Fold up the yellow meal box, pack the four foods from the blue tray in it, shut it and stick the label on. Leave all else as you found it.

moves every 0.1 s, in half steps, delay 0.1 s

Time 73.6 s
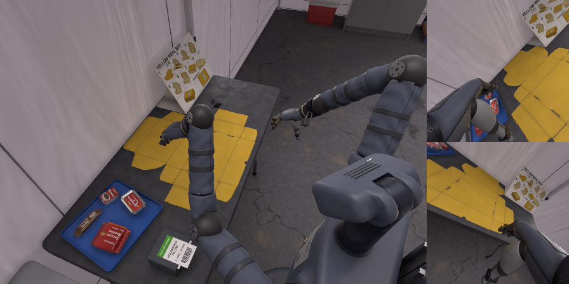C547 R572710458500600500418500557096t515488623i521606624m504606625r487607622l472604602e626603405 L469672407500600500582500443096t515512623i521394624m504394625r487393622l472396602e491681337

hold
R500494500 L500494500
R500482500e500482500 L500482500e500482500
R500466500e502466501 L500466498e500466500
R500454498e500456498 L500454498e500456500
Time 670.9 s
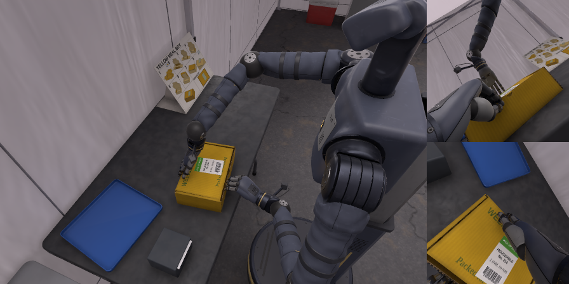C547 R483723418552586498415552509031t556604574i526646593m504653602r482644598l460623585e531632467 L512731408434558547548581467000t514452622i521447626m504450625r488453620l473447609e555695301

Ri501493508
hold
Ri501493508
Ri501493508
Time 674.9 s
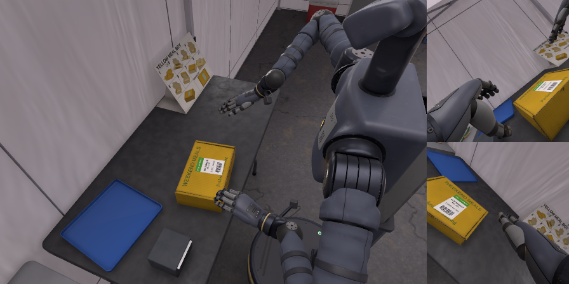C547 R530697471497600500402497518030t556604574i527643597m504653602r482644598l460623585e604619520 L508701366443571541558570459079t515500625i521406625m504406625r487405622l473408608e546656261

R556498535504504516500 L489486480497498495500
R541500525503502512500 L492490485497498497500
R520500514 L494496491498500499500
R505500505
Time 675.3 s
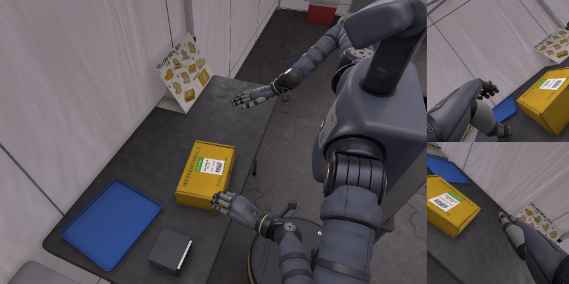C547 R541696477486599503403486520030t556604574i527643597m504653602r482644598l460623585e630622517 L506698362445574539561567457079t515500625i521406625m504406625r487405622l473408608e544647258

hold
L500500500
hold
hold
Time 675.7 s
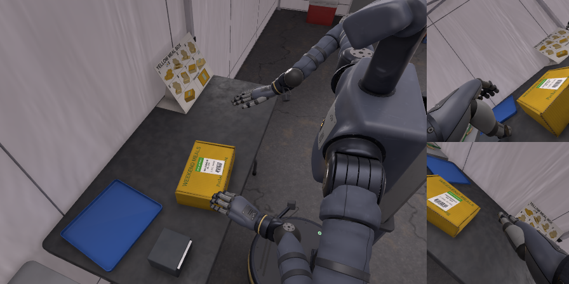C547 R541696478486599503403486520030t556604574i527643597m504653602r482644598l460623585e632622516 L506698362445574539560567457079t515500625i521406625m504406625r487405622l473408608e544647258

hold
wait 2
L502500500
hold
hold
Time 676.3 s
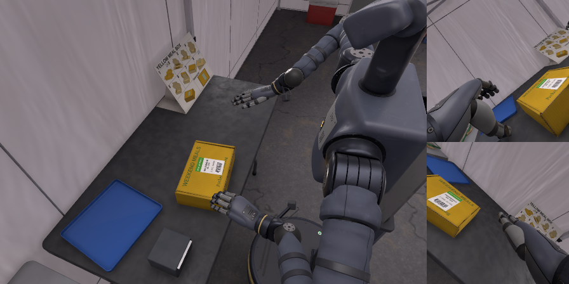C547 R541696478486599503403486520030t556604574i527643597m504653602r482644598l460623585e632622516 L506698362445574539560567457079t515500625i521406625m504406625r487405622l473408608e544647258

hold
hold
hold
hold
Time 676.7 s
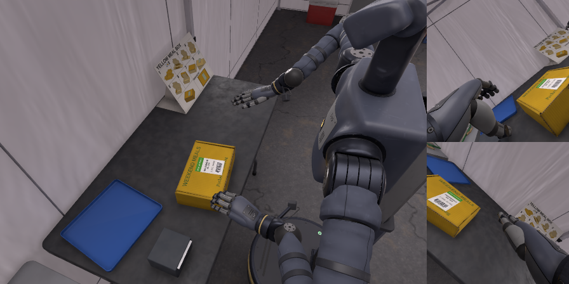C547 R541696478486599503403486520030t556604574i527643597m504653602r482644598l460623585e632622516 L506698362445574539560567457079t515500625i521406625m504406625r487405622l473408608e544647258

hold
hold
hold
hold
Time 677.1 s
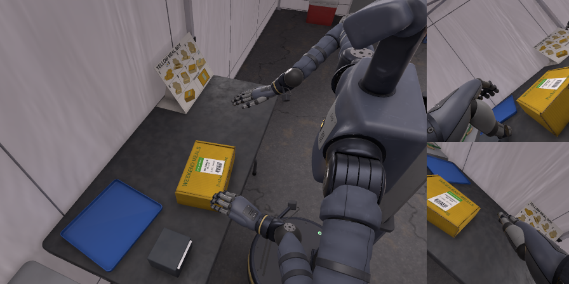C547 R541696478486599503403486520030t556604574i527643597m504653602r482644598l460623585e632622516 L506698362445574539560567457079t515500625i521406625m504406625r487405622l473408608e544647258

done
